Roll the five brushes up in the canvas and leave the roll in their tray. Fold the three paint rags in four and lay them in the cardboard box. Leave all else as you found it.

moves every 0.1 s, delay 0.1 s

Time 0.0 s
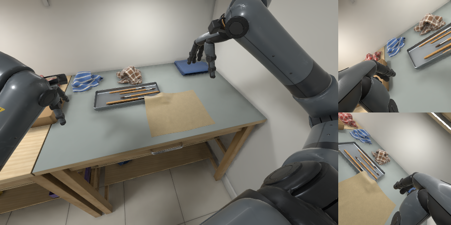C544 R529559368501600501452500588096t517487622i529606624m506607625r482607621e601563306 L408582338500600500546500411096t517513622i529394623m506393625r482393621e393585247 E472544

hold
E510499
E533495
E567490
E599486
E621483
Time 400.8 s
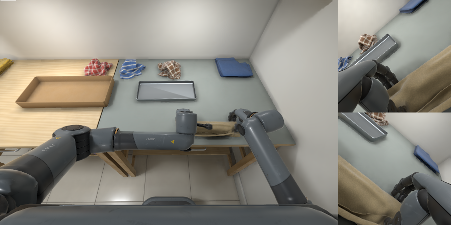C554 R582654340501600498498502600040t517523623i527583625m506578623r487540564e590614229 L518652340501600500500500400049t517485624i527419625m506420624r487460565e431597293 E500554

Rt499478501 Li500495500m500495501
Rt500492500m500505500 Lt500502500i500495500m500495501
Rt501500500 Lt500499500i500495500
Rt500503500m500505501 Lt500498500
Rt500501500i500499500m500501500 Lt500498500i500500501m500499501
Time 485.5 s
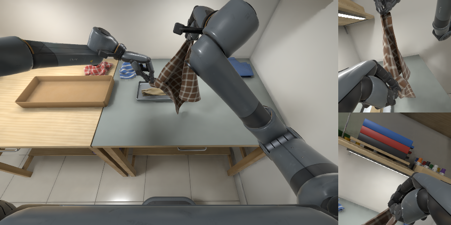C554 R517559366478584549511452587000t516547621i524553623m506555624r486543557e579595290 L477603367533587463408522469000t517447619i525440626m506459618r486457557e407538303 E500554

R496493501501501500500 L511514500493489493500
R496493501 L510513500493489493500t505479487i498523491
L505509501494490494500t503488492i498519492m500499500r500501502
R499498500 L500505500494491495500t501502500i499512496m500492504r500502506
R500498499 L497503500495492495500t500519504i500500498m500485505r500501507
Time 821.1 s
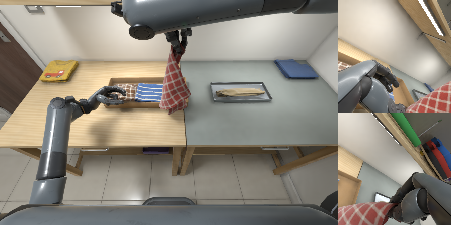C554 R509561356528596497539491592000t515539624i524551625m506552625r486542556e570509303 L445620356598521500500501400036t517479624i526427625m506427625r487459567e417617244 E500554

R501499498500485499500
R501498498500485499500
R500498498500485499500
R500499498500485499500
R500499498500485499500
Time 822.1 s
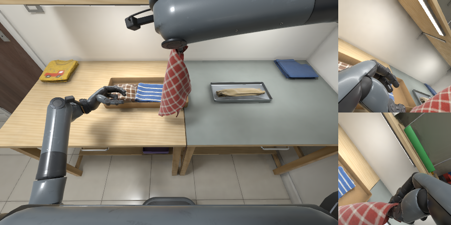C554 R509560356529595513486490599000t515539624i524552625m506552625r486542556e585511298 L445620356598521500500501400036t517479624i526427625m506427625r487459567e417617244 E500554

R500498498500486499500
R500499498500486499500
R500499498500485499500
R501499499500485499500e513501491
R501499499500485500500
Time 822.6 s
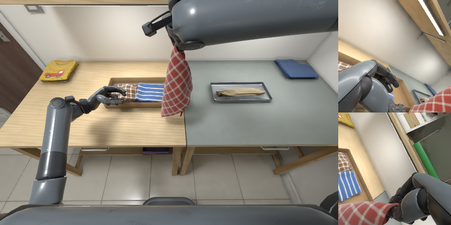C554 R509559356527594521460491591000t515539624i524552625m506552625r486542556e592513294 L445620356598521500500501400036t517479624i526427625m506427625r487459567e417617244 E500554

R500499499500485500500
R500498499500485499500
R501498499500485499500
R501499498500485499500
R501499498500485499500
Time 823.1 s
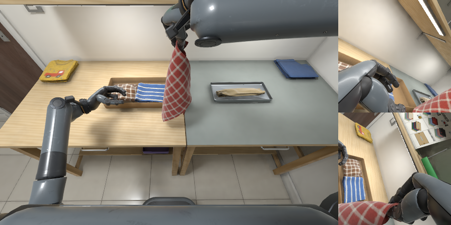C554 R509558356521594528436492576000t515539624i524552625m506552625r486542556e598514290 L445620356598521500500501400036t517479624i526427625m506427625r487459567e417617244 E500554

R501499499501486500500
R500499499501486500500
R500500499502486500500
R500500500502486500500
R501500499501486500500e506500493
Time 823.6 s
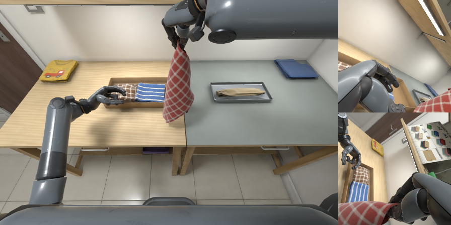C554 R508558356514593535418491556000t515539624i524552625m506552625r486542556e603516287 L445620356598521500500501400036t517479624i526427625m506427625r487459567e417617244 E500554

R501500499501486500500
R501499499502486500500
R500500499502486500500
R500500499501485500500
R501500499501485500500
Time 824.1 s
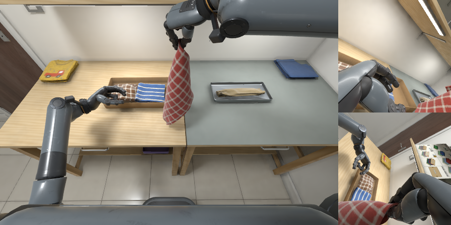C554 R508558356504591540406490533000t515539624i524552625m506552625r486542556e606517284 L445620356598521500500501400036t517479624i526427625m506427625r487459567e417617244 E500554

R501500499502486499500
R500500499502486499500
R500499499501486500500
R500500500501486500500
R500500500501486500500e499503503
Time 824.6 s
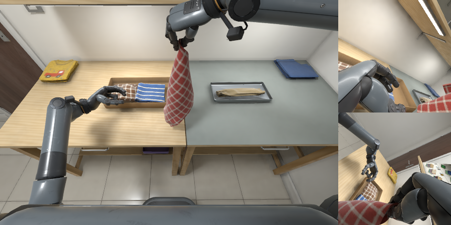C554 R507558356494590543401490507000t516540624i524552625m506552625r486542556e607519283 L445620356598521500500501400036t517479624i526427625m506427625r487459567e417617244 E500554

R500500499501486500500
R500500499502485499500
R501500499502485499500
R501500500501486500500
R501500500501486500500
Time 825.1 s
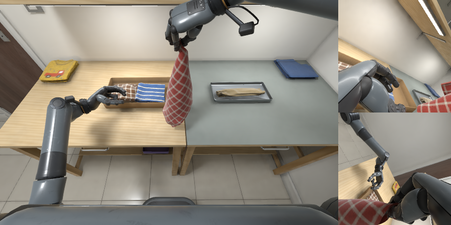C554 R506558356483589542403491480000t516540624i524552625m506552625r486542556e607522286 L445620356598521500500501400036t517479624i526427625m506427625r487459567e417617244 E500554

R501500500502486499500
R500500499502486499500
R500500500501486500500e494504508
R500501500501486500500
R500504500
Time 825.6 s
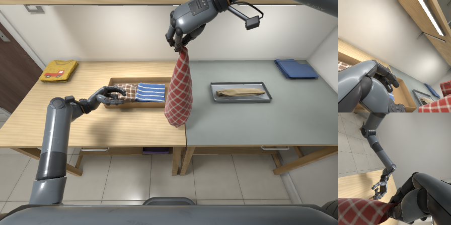C554 R506558355472588539411492455000t516540624i524552625m506552625r486542556e605526290 L445620356598521500500501400036t517479624i526427625m506427625r487459567e417617244 E500554

R500508500500497499500
R501509500
R501510500
R500510500
R500509500
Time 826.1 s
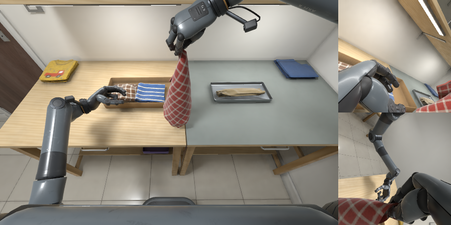C554 R506562355470588537415493448000t516540624i524552625m506552625r486542556e604529291 L445620356598521500500501400036t517479624i526427625m506427625r487459567e417617244 E500554

hold
hold
R500500499
hold
R500500500
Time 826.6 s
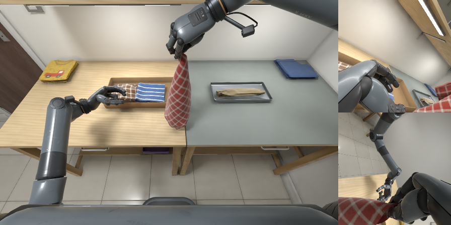C554 R506564355470588537415493448000t516540624i524552625m506552625r486542556e604529291 L445620356598521500500501400036t517479624i526427625m506427625r487459567e417617244 E500554

hold
hold
hold
hold
hold
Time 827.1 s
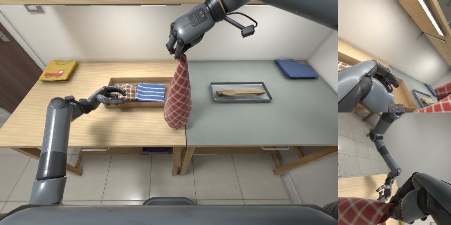C554 R506564355470588537415493448000t516540624i524552625m506552625r486542556e604529291 L445620356598521500500501400036t517479624i526427625m506427625r487459567e417617244 E500554

hold
hold
hold
hold
hold
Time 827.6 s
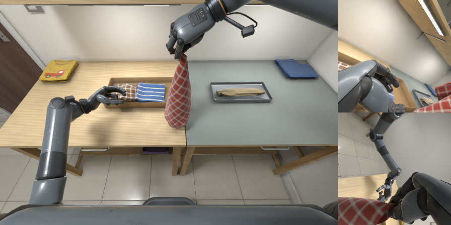C554 R506564355470588537415493448000t516540624i524552625m506552625r486542556e604529291 L445620356598521500500501400036t517479624i526427625m506427625r487459567e417617244 E500554

hold
hold
hold
hold
hold
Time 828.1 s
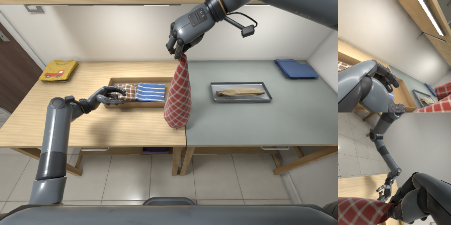C554 R506564355470588537415493448000t516540624i524552625m506552625r486542556e604529291 L445620356598521500500501400036t517479624i526427625m506427625r487459567e417617244 E500554

hold
hold
hold
hold
hold
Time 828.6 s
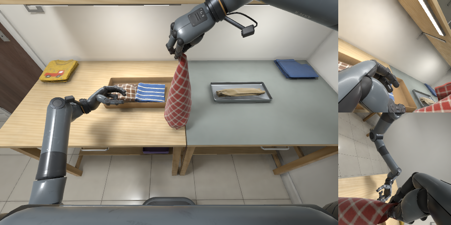C554 R506564355470588537415493448000t516540624i524552625m506552625r486542556e604529291 L445620356598521500500501400036t517479624i526427625m506427625r487459567e417617244 E500554

hold
hold
L510494507500503500500t500499500
L520488514500506501500t500498500i500501500m500501500
L524485518500507502500t500499500
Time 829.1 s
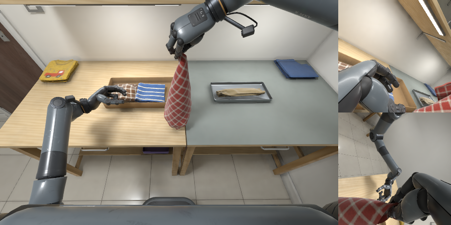C554 R506564355470588537415493448000t516540624i524552625m506552625r486542556e604529291 L447619357598521498498501400036t517479624i526427625m506427625r487459567e417617246 E500554

L523485518500507501500t500499500
L522484516500507501500i500501500m500501500
L523484515500507501500
L523485516500506501500t500495499i500503499m500503499r500500499
L524486516500506501500t500499500i500501500m500501500r500501500
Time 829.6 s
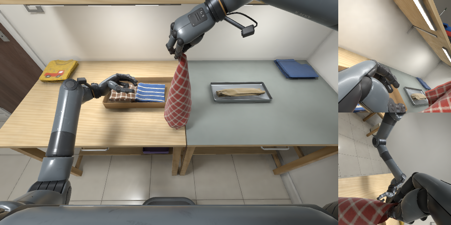C554 R506564355470588537415493448000t516540624i524552625m506552625r486542556e604529291 L459611365596523485485500401033t517478624i526429625m506429625r487459567e417614260 E500554

L524489512501506501500t500495499i500502500m500502499r500500499
L524493507501505501500t500501500i500500501m500500501r500500501
L524495504500504501500
L524494504500503500500m500499500
L524495505500503500500
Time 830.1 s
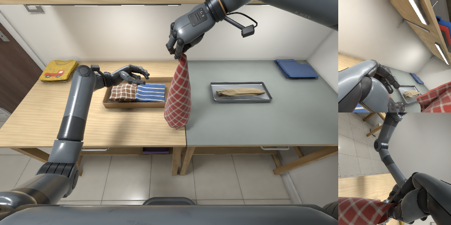C554 R506564355470588537415493448000t516540624i524552625m506552625r486542556e604529291 L472606371594524475475500403029t517475623i526430625m506430625r487460567e421610271 E500554

L524496505500504500500
L524496504500504500500
L522496504500503500500
L514497502500502500500
hold
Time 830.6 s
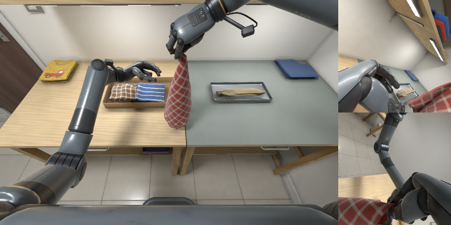C554 R506564355470588537415493448000t516540624i524552625m506552625r486542556e604529291 L484604373592524469468500405030t517476623i526430625m506430624r487460567e425608277 E500554

hold
L499499500
hold
hold
hold
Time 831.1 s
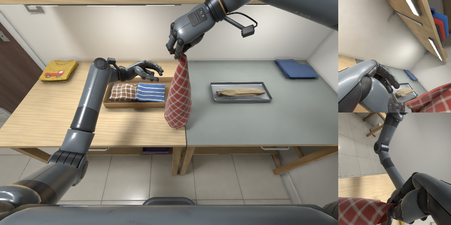C554 R506564355470588537415493448000t516540624i524552625m506552625r486542556e604529291 L486603373592524468467500405030t517476623i526430625m506430624r487460567e426608278 E500554

L500499500
hold
hold
hold
L507502498m500501500
L513505497i500501499m500499500
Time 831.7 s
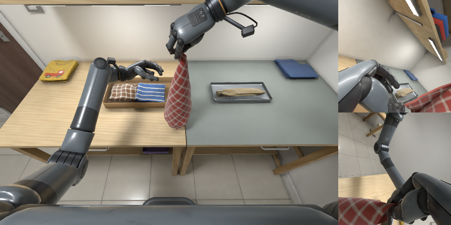C554 R506564355470588537415493448000t516540624i524552625m506552625r486542556e604529291 L486603373592524468467500405030t517476623i526430625m506430624r487460567e426608278 E500554

L516506496500499500500t500499500m500501500
L516505496m500502500
L515505496t500496500i500503500r500500499
L514505496500499500500t500499500i500500501m500501500
L513504496t500495499i500502500m500502499r500500499
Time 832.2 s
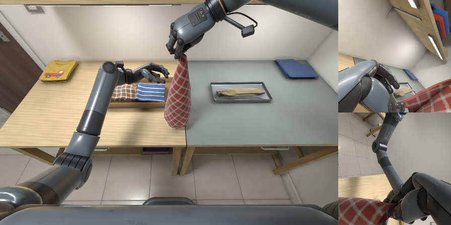C554 R506564355470588537415493448000t516540624i524552625m506552625r486542556e604529291 L493606372592524469468500405027t517475623i525432624m506431624r487460567e429610276 E500554

L512502496t500501500i500499500m500500501r500500501
L512501496m500499501
L511501497
L511501497
L511501496r500500499
